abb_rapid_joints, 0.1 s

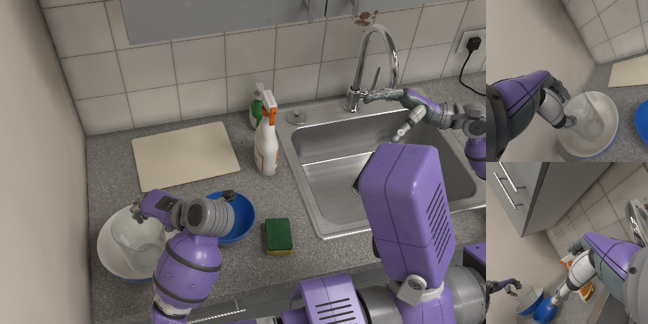R joints 94 47 -20 111 -73 49 -132, 492 -75 296, -17 96 -24, 89 25 38, 96, tips 15 -12 123, 21 106 124, 4 106 125, -13 107 122. L joints 48 83 40 126 -123 115 -130, 384 480 212, 22 22 -95, -69 -66 -31, 39, tips 15 -19 124, 21 -74 126, 4 -74 125, -12 -75 122. Torso joints 305. Camera -269 437 1131, 64 -14 -76, -23 -97 0
T_ROB_R: MoveAbsJ [93.8,46.8,-20.4,111.5,-72.9,49.4,-132.0], vmax, fine, tool0;
T_ROB_R: g_MoveTo 96.0;
T_ROB_R: Set_thumb [14.9,-11.9,123.1];
T_ROB_R: Set_index [21.1,105.6,124.2];
T_ROB_R: Set_middle [3.9,106.2,125.3];
T_ROB_R: Set_ring [-12.6,106.7,121.6];
T_ROB_L: MoveAbsJ [47.9,83.1,39.8,125.7,-122.9,115.3,-129.7], vmax, fine, tool0;
T_ROB_L: g_MoveTo 39.4;
T_ROB_L: Set_thumb [14.7,-19.5,124.4];
T_ROB_L: Set_index [21.0,-73.8,125.6];
T_ROB_L: Set_middle [4.0,-73.9,125.2];
T_ROB_L: Set_ring [-12.5,-75.0,121.7];
Set_torso [305.0];

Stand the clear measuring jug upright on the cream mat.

T_ROB_R: MoveAbsJ [93.7,46.7,-20.5,111.5,-73.0,49.3,-132.0], vmax, fine, tool0;
T_ROB_L: MoveAbsJ [41.7,79.0,44.6,128.5,-125.9,115.1,-130.5], vmax, fine, tool0;
T_ROB_L: g_MoveTo 39.3;
T_ROB_L: Set_thumb [14.7,-19.5,124.8];
T_ROB_L: Set_index [21.0,-74.0,125.6];
T_ROB_L: Set_middle [4.0,-74.1,125.3];
T_ROB_L: Set_ring [-12.5,-74.2,121.7];
